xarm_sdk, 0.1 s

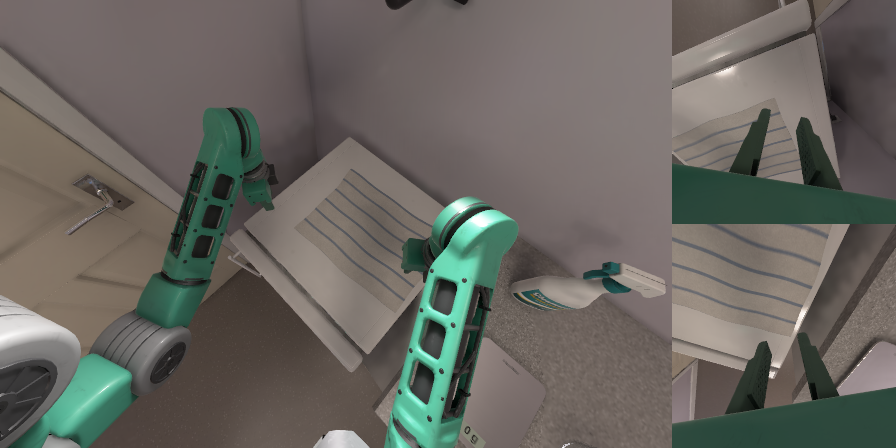R 447 -14 1039, 1 0 -100, 58 -81 0, 35. L 333 372 1019, 1 0 -100, 55 83 0, 34. Base. Head 44 67. Camera 242 40 1579, 28 27 -92, 69 -72 0
right.set_servo_cartesian([447.1, -13.6, 1039.1, 179.7, -0.4, 35.7])
right.set_gripper_position(286)
left.set_servo_cartesian([333.4, 372.4, 1019.2, 179.9, 0.4, 146.4])
left.set_gripper_position(282)
base.move(0.0, 0.0, 0.0)
head.move(44.0, 67.5)

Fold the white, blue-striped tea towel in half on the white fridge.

right.set_servo_cartesian([438.4, -19.0, 1025.1, 179.2, -0.5, 45.2])
right.set_gripper_position(277)
left.set_servo_cartesian([337.5, 366.6, 1007.2, 179.4, 0.5, 137.4])
base.move(-0.2, -0.3, 0.0)
